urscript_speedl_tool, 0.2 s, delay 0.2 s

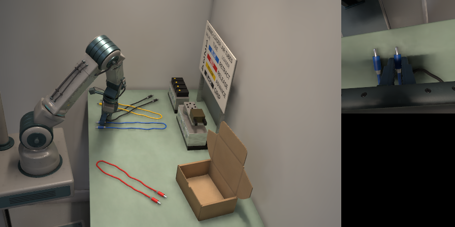R -215 1038 1420, -27 96 -3, -12 0 99, 12. Base. Camera 1913, 6 56 83, 99 -10 0

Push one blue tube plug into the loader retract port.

speedl(in_tool([0.036, 0.001, -0.163, 0.00, 0.00, 0.00]), a=5)
rq_move(255)
set_base([0.000, 0.000, 0.00])
